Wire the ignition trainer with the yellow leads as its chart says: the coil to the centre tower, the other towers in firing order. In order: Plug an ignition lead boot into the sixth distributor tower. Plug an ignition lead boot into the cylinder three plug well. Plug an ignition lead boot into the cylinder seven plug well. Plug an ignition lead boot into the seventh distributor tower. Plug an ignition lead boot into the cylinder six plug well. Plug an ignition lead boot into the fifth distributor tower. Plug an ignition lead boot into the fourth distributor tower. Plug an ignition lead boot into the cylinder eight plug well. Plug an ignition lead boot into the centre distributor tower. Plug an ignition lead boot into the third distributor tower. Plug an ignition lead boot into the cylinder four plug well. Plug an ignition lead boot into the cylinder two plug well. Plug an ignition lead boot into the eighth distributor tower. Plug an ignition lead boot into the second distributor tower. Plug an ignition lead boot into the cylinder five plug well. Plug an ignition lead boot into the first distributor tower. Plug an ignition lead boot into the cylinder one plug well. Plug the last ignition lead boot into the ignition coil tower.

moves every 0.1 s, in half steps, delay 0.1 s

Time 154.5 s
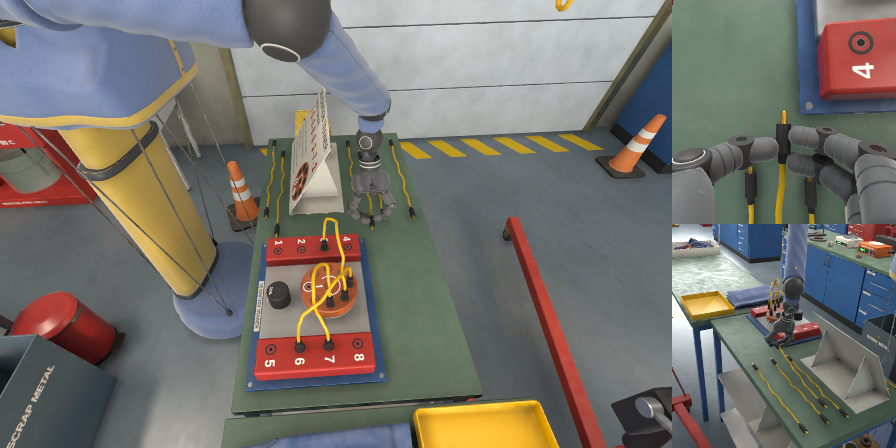C548 R529687419508596473401510506008t500483659i515514661m485514660e485532376

R462440483535526484500t500518489m500486492
R461440489535526484500e421478360
R455438492534526483500e413484365
R453436493534528483500e407492372
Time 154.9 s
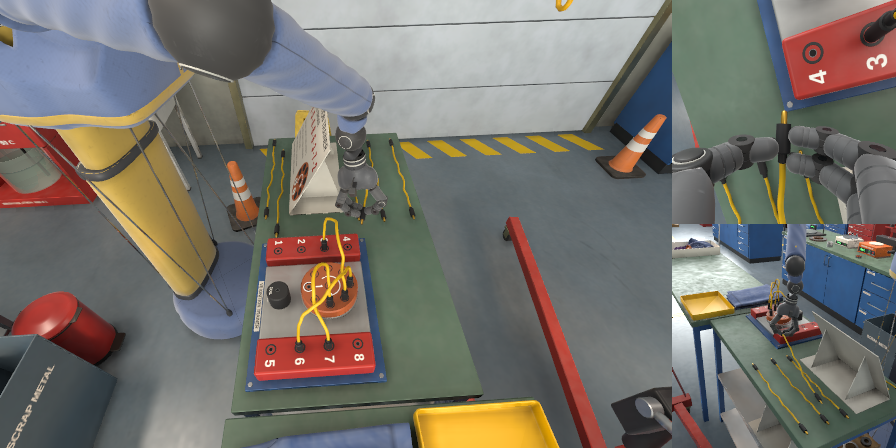C548 R521674415518598495406518528008t500483659i515514661m485513660e471524345

R451436487534528483500e394496372
R452430486535528480500e385498377
R450434485535530480500
R450438481533532481500
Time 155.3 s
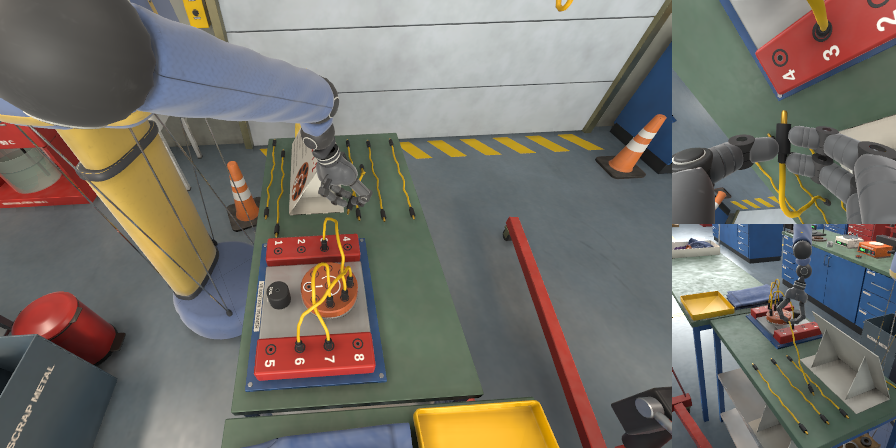C548 R511660413533594513418521553008t500483659i515514661m485513660e449522319

R451442476530532480500
R451444471529534478500
R452452468529534478500
R451462462529536478500e349542425
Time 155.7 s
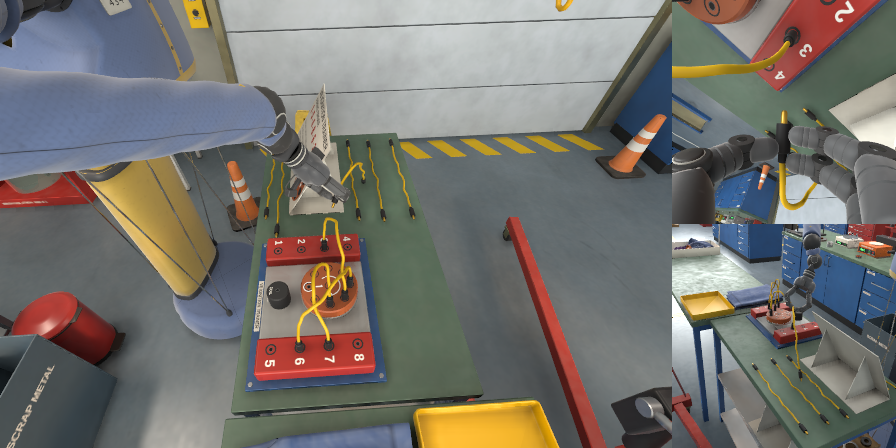C548 R501647406551583522437519576008t500483659i515514661m485513660e422526298

R452470455529538478500e345544436
R453474452529538478500e346546449
R456488446527534477500e347552460
R462502439526532476500e357554472
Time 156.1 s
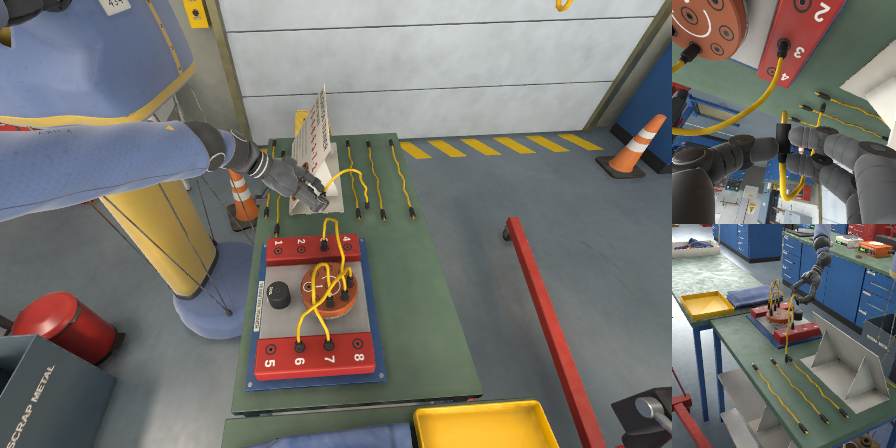C548 R492641396569570520464509593008t500483659i515514661m485513660e392535285

R465510432525532474500e375548481
R477522424519528472500e410546492
R489536418512524471500e447542498
R503548418508522471500t500519488i500482490m500487492e487546505
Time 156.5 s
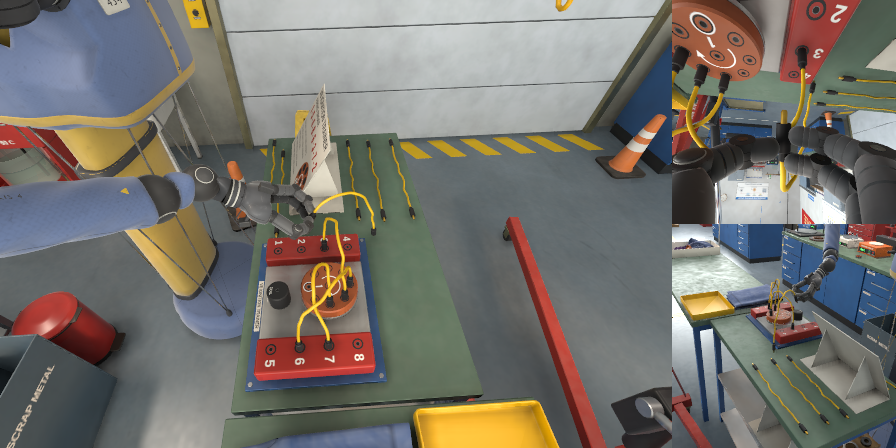C548 R486644380583554514485498599006t500483659i515514661m485511659e368544281

R527564425502518474500
R549568446497514481500
R561562473497514490500
R558552495499516494500
